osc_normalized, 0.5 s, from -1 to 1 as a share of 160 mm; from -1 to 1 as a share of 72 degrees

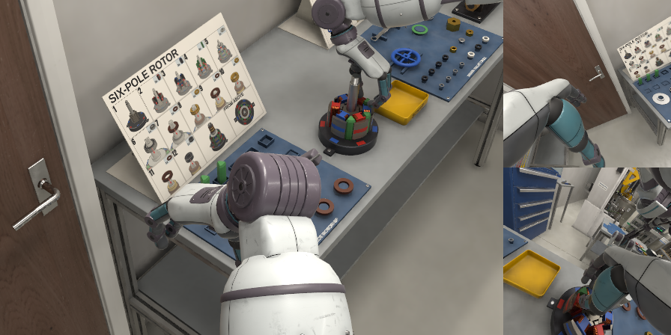R 659 -465 113, -1 -2 -100, -99 16 1, 24, tips 21 36 153, 34 81 155, 9 78 153. L 585 357 437, 0 0 -100, -100 0 0, 119, tips 21 14 152, 30 -130 154, 6 -130 154. Camera 219 851 1242, 36 -60 -72, -86 -51 0

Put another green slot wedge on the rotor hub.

[-0.005, 0.006, 0.192, 0.000, 0.000, 0.000, 0.52, 0.000, 0.007, 0.000, 0.000, -0.017, 0.003, 0.000, -0.012, 0.002, 0.000, 0.000, 0.000, 0.000, 0.000, 0.000, -1.00, 0.000, 0.000, 0.000, 0.000, 0.000, 0.000, 0.000, 0.000, 0.000]
